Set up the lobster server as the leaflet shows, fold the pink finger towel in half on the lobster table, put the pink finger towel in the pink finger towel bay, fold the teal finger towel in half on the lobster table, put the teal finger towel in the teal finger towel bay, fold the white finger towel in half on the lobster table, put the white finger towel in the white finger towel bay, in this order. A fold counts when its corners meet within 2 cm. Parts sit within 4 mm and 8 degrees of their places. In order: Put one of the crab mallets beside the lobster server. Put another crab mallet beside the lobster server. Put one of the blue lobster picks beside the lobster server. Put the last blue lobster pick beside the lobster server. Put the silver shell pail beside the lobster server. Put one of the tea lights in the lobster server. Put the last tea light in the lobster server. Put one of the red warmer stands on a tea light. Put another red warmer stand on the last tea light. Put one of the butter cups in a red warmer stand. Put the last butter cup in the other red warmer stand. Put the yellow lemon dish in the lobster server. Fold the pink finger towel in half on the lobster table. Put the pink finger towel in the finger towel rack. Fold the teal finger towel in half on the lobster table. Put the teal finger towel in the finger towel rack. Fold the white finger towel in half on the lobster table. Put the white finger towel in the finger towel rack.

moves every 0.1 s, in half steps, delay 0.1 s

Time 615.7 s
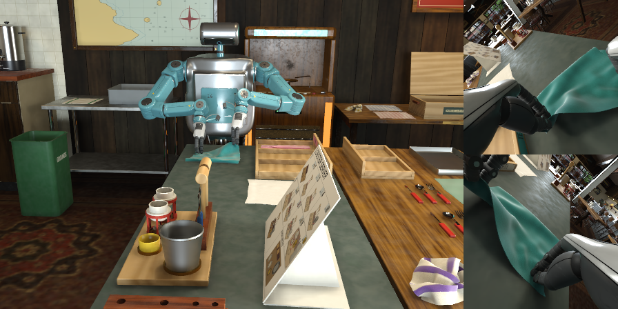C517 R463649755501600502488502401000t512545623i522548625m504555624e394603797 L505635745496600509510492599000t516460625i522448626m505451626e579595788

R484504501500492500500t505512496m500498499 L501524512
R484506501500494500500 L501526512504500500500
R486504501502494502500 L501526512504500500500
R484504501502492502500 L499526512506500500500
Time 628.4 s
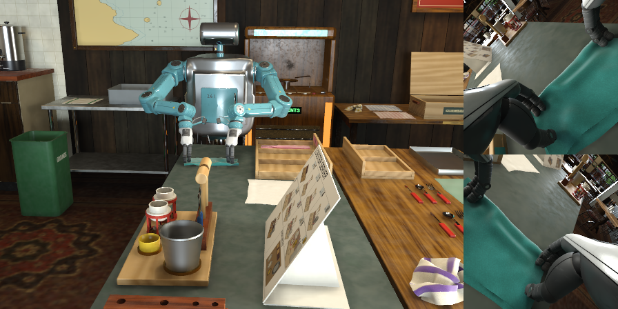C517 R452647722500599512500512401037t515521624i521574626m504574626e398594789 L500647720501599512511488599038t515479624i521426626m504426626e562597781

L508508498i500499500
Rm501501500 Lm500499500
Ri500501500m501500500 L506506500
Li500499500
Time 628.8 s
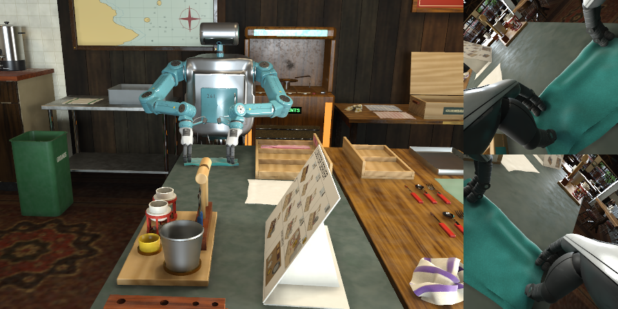C517 R452647722500599512499512401037t515521624i521574626m504574626e398594789 L501647720501599512511488599038t515479624i522426626m504426625e563597781

Ri500500499 Li499500500m500500501
Rm500499500
Li499501500m500501500
Ri501500500m500499500 Lm499501500
Li500501500m499501500
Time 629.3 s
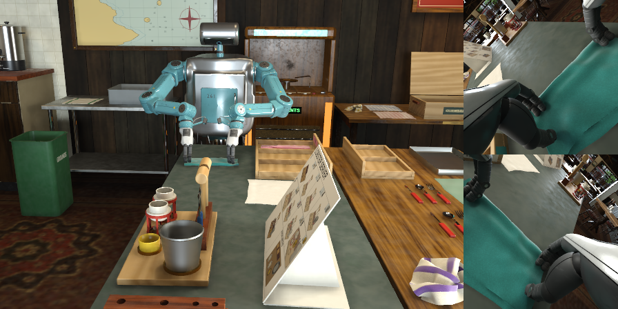C517 R452647722500599512499512401037t515521624i522573625m504573625e398594789 L501647720501599512511488599037t515479624i521427626m504427625e563597781

Ri501499500m500499500
Lm500501500
Rm500499500 Li500501500
hold
Rm500499500
R502498502i500499501 L502500500
R502490502i499499501 L502492500i500501499
R502480498500500500500m500499500 L502478498500500500500
R500470494498500500500 L500468494498500500500
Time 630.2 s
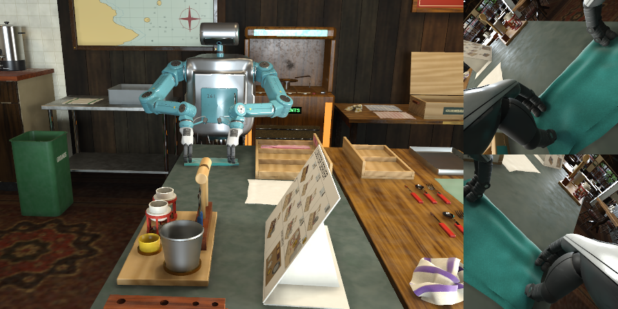C517 R453646722500599513500513401036t515521624i521572626m504572625e398594789 L501646720502599512510487599036t515479624i521428625m504428625e563596781

R499462486494500500500i500500499 L499462486494500500500i500500501
R499458478490500501500m500501500 L499458476490500501500
R501460476488500499500 L499460472488500501500
R501466478488498499500 L499468474488500501500
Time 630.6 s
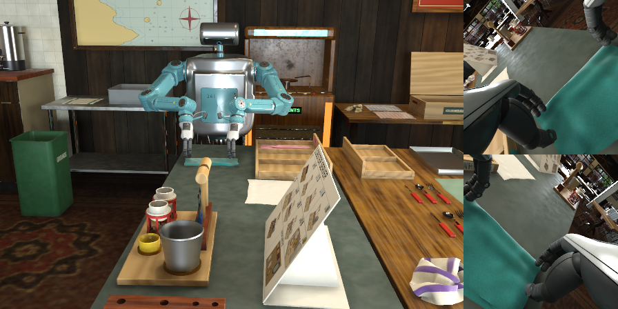C517 R453638718500600507499507400036t515521625i521572625m504572625e397591788 L501638716501600507510493599036t515479624i521428626m504428625e563593779

R499474480490500501500 L499472478490500501500
R499478482492500500500 L499476482492500502500
R499484486494500500500 L499484486494500502500
R499490490496500500500 L499490490496500500500
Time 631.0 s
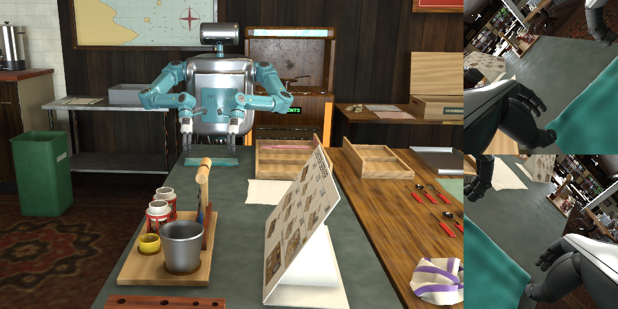C517 R453632714500600500500500400036t515521625i521572625m504573625e398589787 L501632711500600500510500599036t515479624i521428626m504428625e563591779

R500494496 L498494496
hold
L500500500
hold
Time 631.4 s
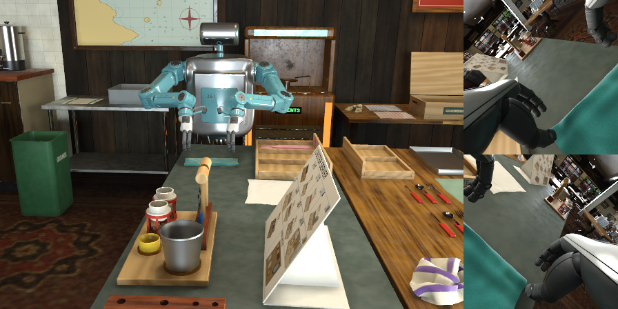C517 R452631713500600499500499400036t515521625i521572625m504573625e398589787 L501631710500600499511501599036t515479624i521428626m504428625e562591778

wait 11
R502506496t500495500i500505500m500505500 L500506498498500500500t500505501i500495500m500495500
R502514494498500500500t500490500i500510500m500510500 L502512494t500510501i500490500m500490500
R502522492 L504520492498500500500t500509500
R503526490496500498500m500505500 L501528490498500500500
R503534488 L501536486496500500500
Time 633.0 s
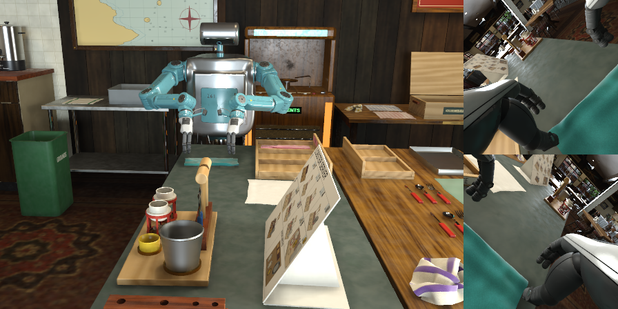C517 R453635712500600498500498400054t515512625i521581625m504582625e399591787 L501634709500600498511502599054t515488625i521419626m504419626e562592779

R503540486496500500500e512510501 L501540484
R503540488 L501540488496500500500
R504536492496500500500 L502536492
R502530496 L500530496
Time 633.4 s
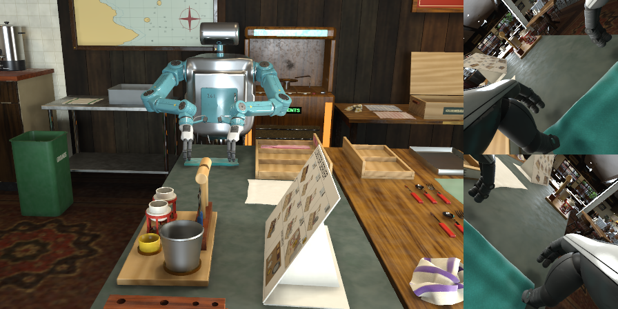C517 R454643709500600496500496400055t515511625i521582625m504582625e402593788 L501643706500600495511505599056t515489624i521418626m504418625e560595780

R500524498 L500526498e498504502
R500518498 L500520500
R500514500 L500512498
L500506500
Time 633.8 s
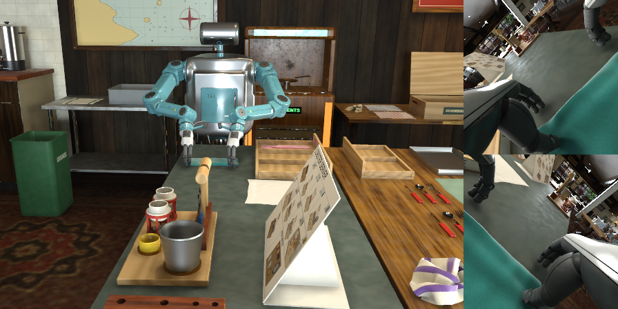C517 R454647708500600495500495400055t515511625i521582625m504582625e403595788 L501647705500600495511505599056t515489624i521418626m504418626e559596781

R500502500
hold
hold
R500502500 L500502500500500502500
R498504500 L502504500
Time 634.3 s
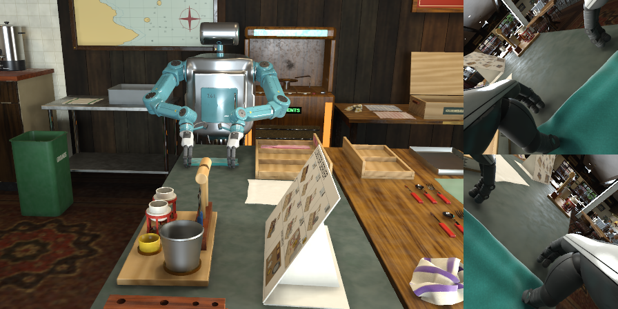C517 R454648708500600495500495400055t515511624i521582625m504582625e403595788 L501648705500600495511505599056t515489624i521418626m504418626e559597781

R498506498 L502506500
Rt501500500 L500508500
hold
R500506500
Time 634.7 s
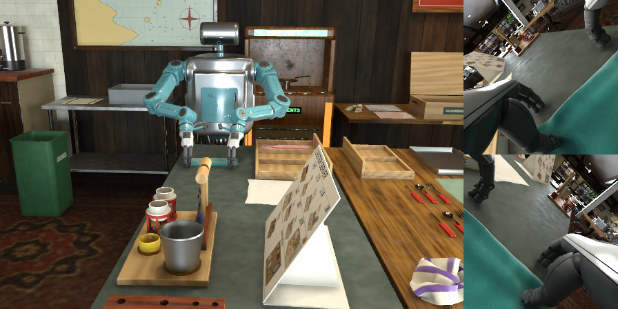C517 R454648708500600495500495400056t515511624i521582625m504582625e403595788 L501648706499600495511505599056t515488624i521418626m504418626e559597781

R500506502 L502506500498498500500
R500506504 L502506504
R501506510 L501506510
R501506518 L501506518
R501506522 L501508524
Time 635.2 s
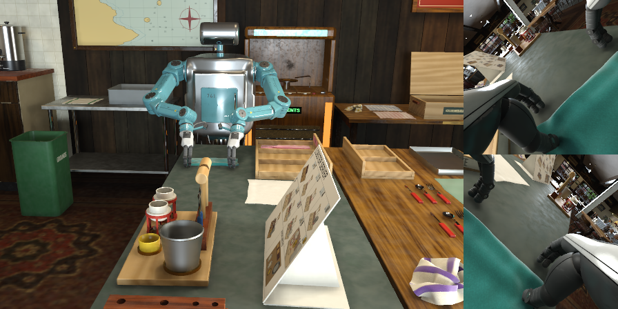C517 R454648709500600495500495400052t515514624i521582625m504582625e402596789 L501648707499600494510506599053t515486624i521418626m504418626e561597781

R501506526t500496500 L501508526t501505501
R499508528t500495500 L501508528
R501508528t500494500 L501508528t501507501
R501508526502500500500t500493500 L501510526502502500500t500508501
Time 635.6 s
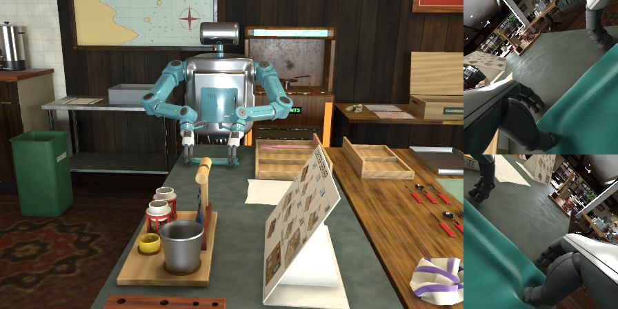C517 R454648714501600495500495400051t515516624i521582625m504582625e399597791 L502648712499600494510506599051t515484624i521418626m504418625e564599783

R501508522504500500500t500492500 L501510524504502500500t500509500
R499508518506500500500t500492500 L501510520506500500500t500509500
R499508514506500500500 L501510514506500498500t500510500
R500508508506500500500t500493501 L501510510506500498500t500509500
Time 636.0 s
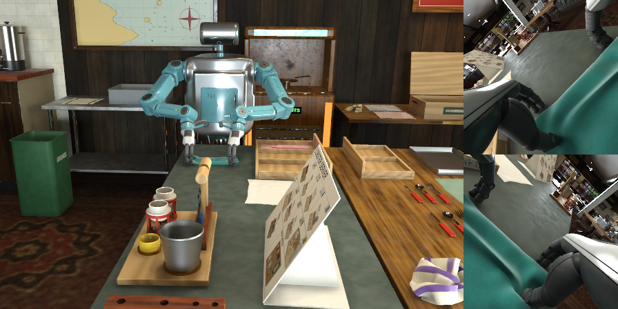C517 R454648718501600498500498400055t516512624i521582625m504582625e397597792 L502648715499600497510503599054t515487625i521418626m504418626e565599784

R500508504506500502500 L500508506508500500500
R500508502506500502500 L500508502506500500500t500506499
Rt499496500
R500506502502500500500
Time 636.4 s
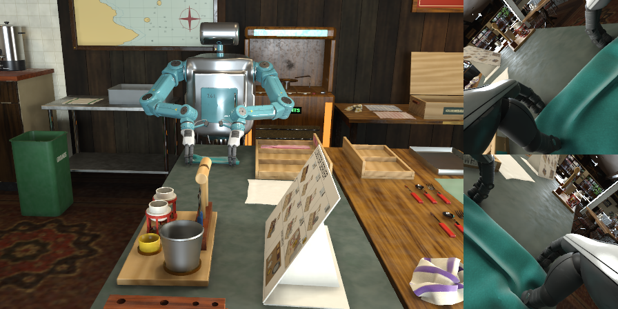C517 R454648719501600502500502400058t515509625i521582625m504582625e398597791 L502648716500600501510499599060t515493624i521418626m504418625e564599783

L500504502502500500500t500501500
Rt500499500 Lt500499500
Rt500501500 Lt500497500i500500499
Lt500495500m501500500
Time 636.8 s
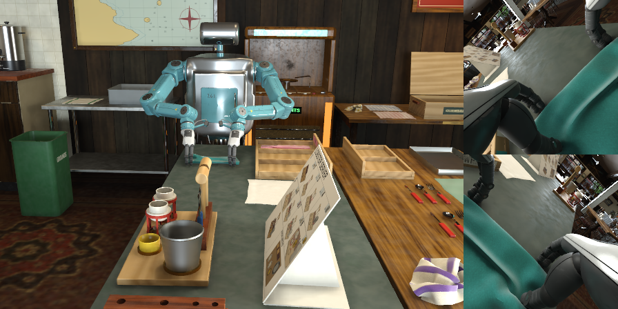C517 R454648719501600502500502400059t515508625i521582625m504583625e398597791 L502648716500600502510498600060t515493624i521418625m504417625e565599783

Rt500502500
Lt500496500
Rt500503499m501499500
hold
Rt500504500 Lt499498500
R500506502
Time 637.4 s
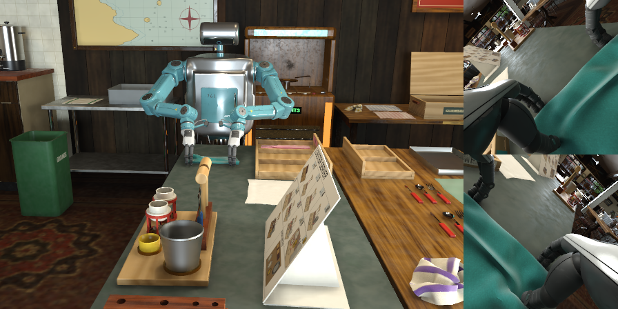C517 R454649719501600502500502400057t515510624i521582625m504583625e398597791 L502648716500600502510498600057t515489624i521418625m504417625e565599783

Rm500499501 Lm500501500
Rt500503500i500499500 Lt500498500i500501500
R500506496t500507500i500493500m500493500 L498504496500500500500t500493500i500507500m500507500
R499506490500500500500t500512500i500488500m500488500 L497504490498500500500t500488500i500512500m500512500
R499506488t500512500i500488500m500488500 L497504486t500488500i500512500m500512500
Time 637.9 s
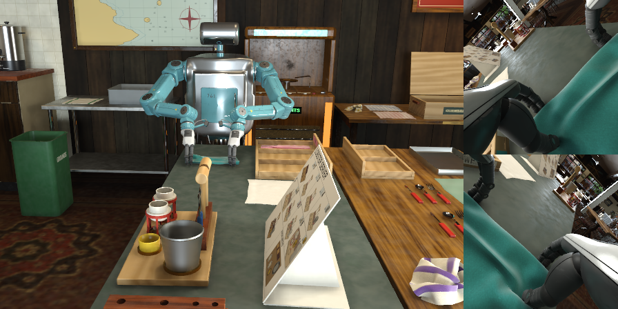C517 R454648718501600502500502400050t515514624i521578625m504580625e399597791 L502648716500600501510499600050t515486624i521422625m504420625e564599783

R499506486t500511500i500490500m500488500 L499504482t501501500i500510500m500511500
R497508484t501505500i500498500m500500499 L499506482498502500500t501495499i500501500m500501500
R497508486t501512498i500495499m500498499 L499506486t501487498i500504499m500501499
R498506492t502519496i500491498m500496499 Lt501479496i500507498m500502498
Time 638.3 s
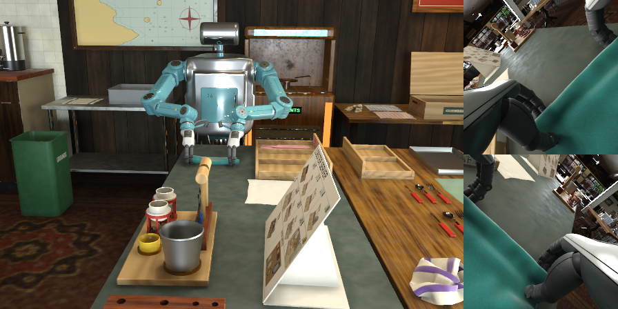C517 R454648716501600502500502400035t515518625i521568625m504570625e400596790 L502648713500600501510499599038t515484624i521432625m504431625e562598782

Rt501519496 Lt501482497
Rt501513497i500493498m500495499 Lt501488498i500506499m500504500
R500504498t500508498i500495499m500496499 Lt501493499i500504499m500504500
Rm500496499 L498502498t501495499i500504500m500504500
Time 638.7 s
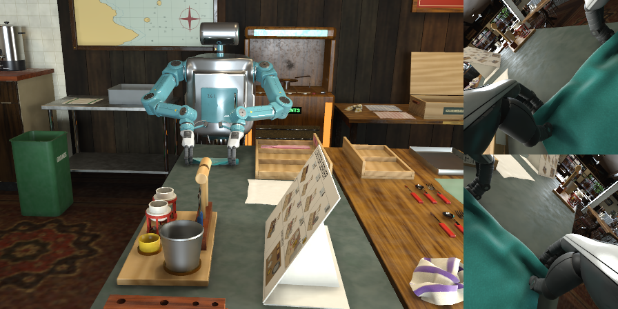C517 R454649715501600502500502400009t516537621i521558623m504564624e400596790 L502649713500600500510500599013t516465621i521440623m504434624e562598782

Rt500503500m500497500 Lt500495499i500504499m500504499
Rt500499501i500500501m500499501 Li500503500m500503500
Rt500497501i500501501 L500502500t500499501i500501501
Rt499496502i500501501 Lt500502501i500499501m500501501
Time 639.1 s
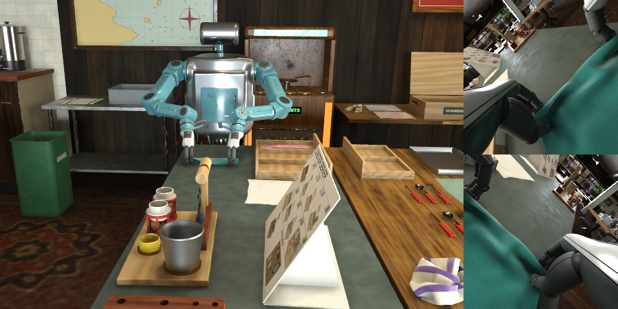C517 R454649715501600502500502400006t516538622i521557624m504561624e400596790 L501649713500600500511500599006t516462621i521443623m504439624e562598782

Rt499495502i500501501 Lt500504502i500498501
Rt499495502 Lt500505502
Lm500500501
Rm500500501 Lt499505502i500499501
Rt500498501i500499500m500499500 L500504500t500502501i500501500m500501500
Rt500503500i500496499m500497500 Lt500497499i500505499m500503499
Rt501509497i499492497m500495498 Lt501491497i499509497m500505498
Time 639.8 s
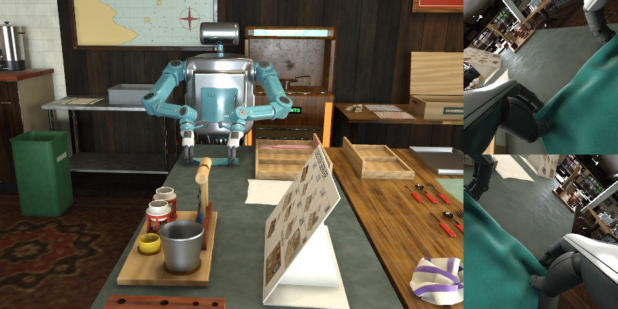C517 R454649715501600502500502400006t516537623i521557625m504560625e401596790 L501649712500600500511500599007t516463623i521443624m504441625e562598782

Rt501510497i499492497m500495498 Lt501491497
Rm500496499 Lm500503499
R498504498 Lt501492498
Rt501509497i500493498 L502504498
Lt501492498i500505499m500503500
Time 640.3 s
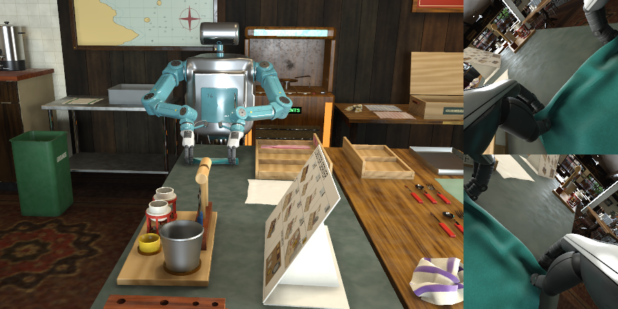C517 R454649715501600502500502400001t516539622i521555624m504556624e401596790 L501649712500600500511500599001t516460622i520446624m504443624e562598782

Ri500492498m500498500 Li500506498m500503499
Lt501492497m500504499
Rt501510497m500497499 L500504498t501491497i500507498
R500504500t501511497i499492497
Rm500497499
Ri499491497 Lt501490497m500504499
Rt501512496 Li499507497
Rm500496499 Lt501489496
Li499508497m500504498
Ri500490496
R498502500t501513495 L502502500
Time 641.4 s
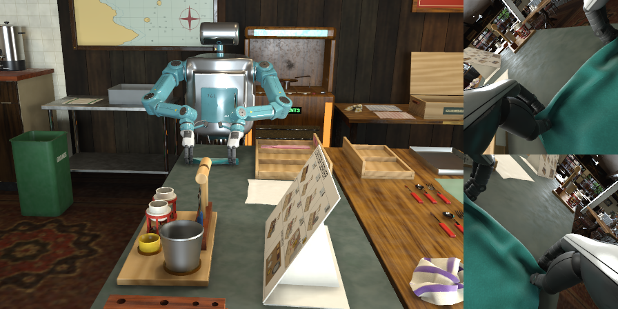C517 R454648715501600502500502400000t516539623i521553625m504554625e401596789 L501649712500600500511500599000t516461623i520447624m504445625e562598782

R498498500i499490496m501496498 L502498500i500508497
R500492502 L500490500
R500484504 L500482502
R500476504m500496498 L500476506t501489496
R500472506 L500474508
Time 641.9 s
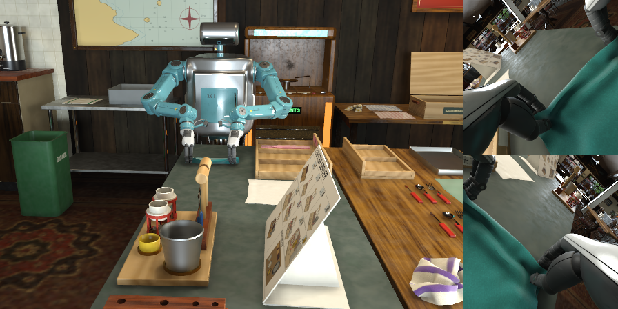C517 R454646716501600502500502400000t516539623i521553625m505554625e399595789 L502646713500600500510500599000t516461623i521447624m504447624e563597782

R501470510498500500500 L499472512
R501466516 L501468516
R499466520 L501466520
R501466522 L501466520
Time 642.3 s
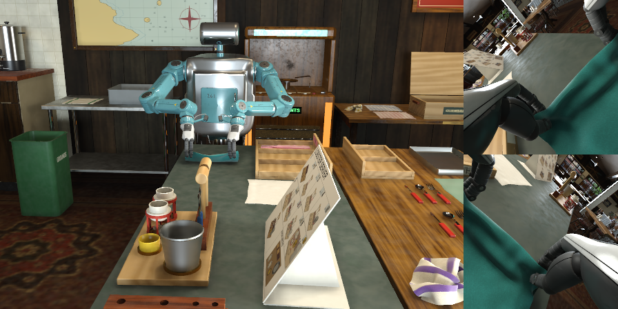C517 R454639718501600501500501400000t516539623i521553625m504554625e397594790 L502640715500600500511500599000t516460623i521447624m504447624e565596782

R501468522500500502500 L501468520
R499468522 L501468522
R501470524 L501468524
R501470526500500500500 L501470526
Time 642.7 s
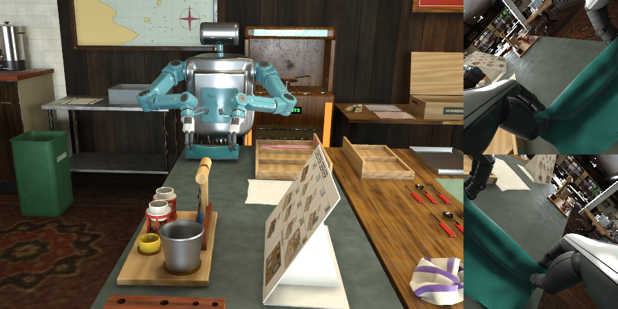C517 R454632723500600500500500400000t516539623i521553625m504554624e394592790 L502632720500600500511500599000t516460623i521447624m504447624e568594782

R499470526 L501472526500498498500
R499472528 L501472528
R501472528e486486501 L501472528e512486497
R501472528 L501472528
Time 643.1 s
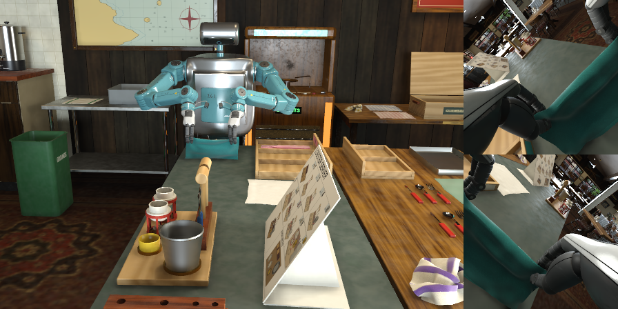C517 R454626729500600500500500400000t516539623i521553625m504554624e391590791 L502626726500600499510501600000t516460623i521447624m504447624e570592782

R501474528 L501472528
R501474528 L501472528
R501472526 L501472526
R501470526 L501472526
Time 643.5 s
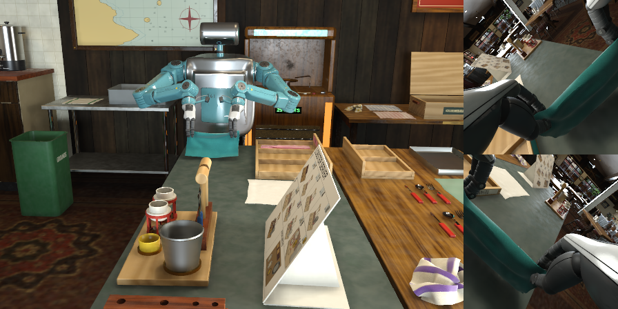C517 R454620735500600500500500400000t516539623i521553625m504554624e389588791 L503620732500600499510501600000t516460623i521447624m504447624e572590782

R501470526 L501472524
R501470524 L501470524
R503472522 L501470522
R503474520 L501474520
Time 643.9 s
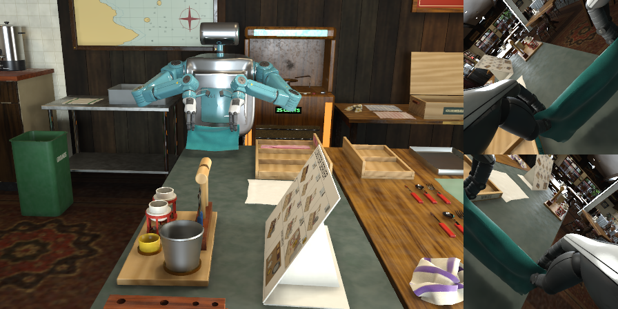C517 R455614740500600500500500400000t516540623i521553625m504554624e389586790 L503614737500600499510500600000t516460623i521447624m504447624e573588781

R503478518 L501478516
R501482514 L501482512
R501486510 L501486510
R500490508 L498490508
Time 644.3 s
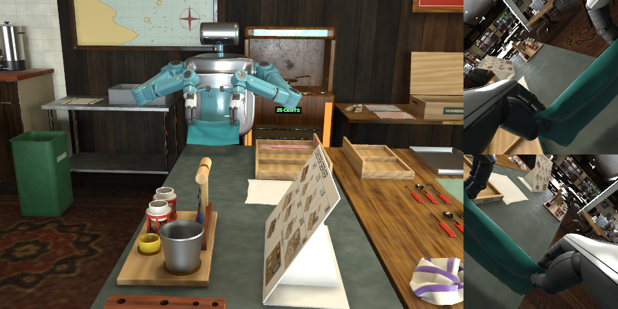C517 R455609744500600500500500400000t516540623i521553625m504554624e389584790 L503609740500600500510500600000t516460623i521447624m504447624e573587781

R500494504
L500498502
R500500500
hold
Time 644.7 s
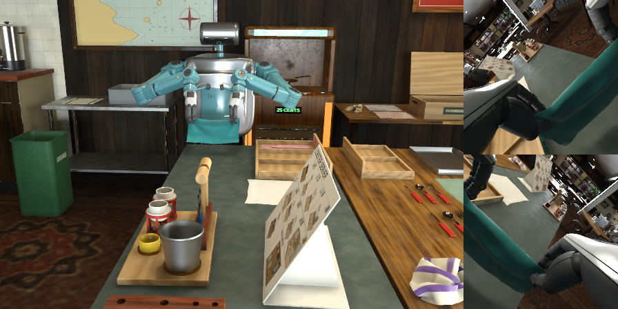C517 R455608744500600500500500400000t516540623i521553625m504554624e389584790 L503608741500600500510500600000t516460623i521447624m504447624e572587780

hold
hold
hold
hold
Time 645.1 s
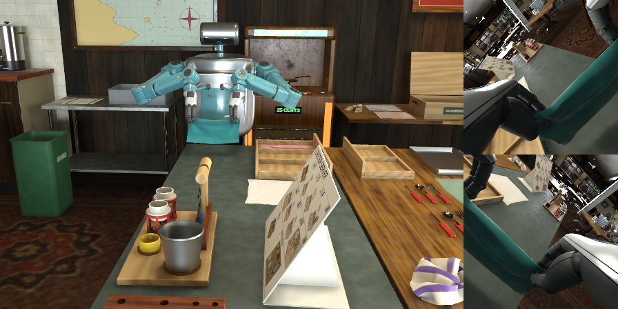C517 R455608745500600500500500400000t516540623i521553625m504554624e389584790 L503608741500600500510500600000t516460623i521447624m504447624e572587780

hold
hold
hold
hold
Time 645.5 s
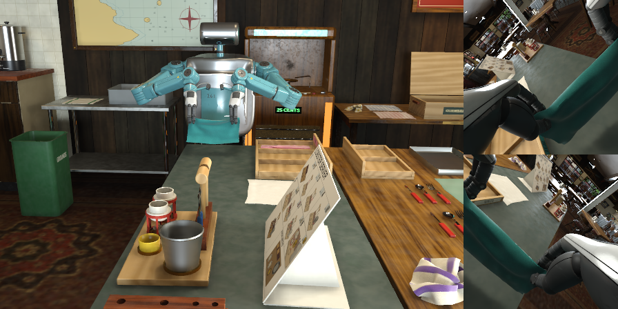C517 R455608745500600500500500400000t515540623i521553625m504554624e389584790 L503608741500600500510500600000t516460623i521447624m504447624e572587780

hold
hold
hold
hold
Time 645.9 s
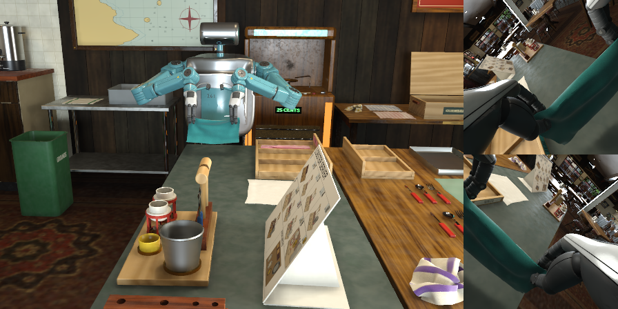C517 R455608744500600500500500400000t515540623i521553625m504554624e389584790 L503608741500600500510500600000t516460623i521447624m504447624e572587780

hold
hold
hold
hold
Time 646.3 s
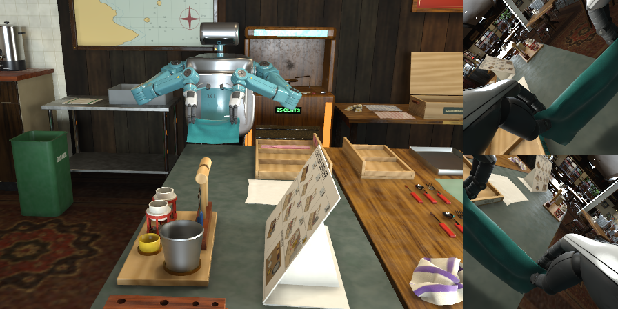C517 R455608744500600500500500400000t515540623i521553625m504554624e389584790 L503608741500600500510500600000t516460623i521447624m504447624e572587780

hold
hold
hold
hold
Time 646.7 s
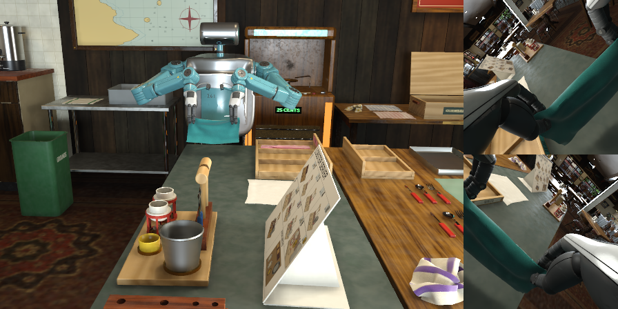C517 R455608744500600500500500400000t515540623i521553625m504554624e389584790 L503608741500600500510500600000t516460623i521447624m504447624e572587780

hold
hold
hold
hold
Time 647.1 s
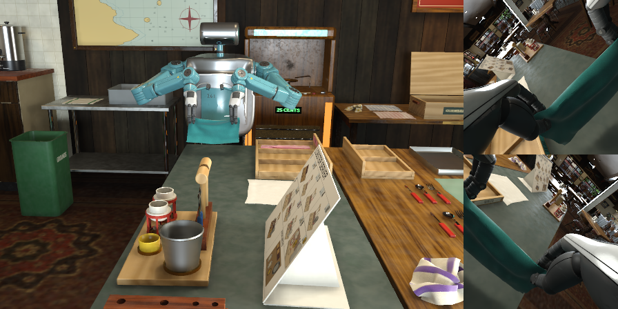C517 R455608744500600500500500400000t515540623i521553625m504554624e389584790 L503608741500600500510500600000t516460623i521447624m504447624e572587780

hold
hold
hold
hold
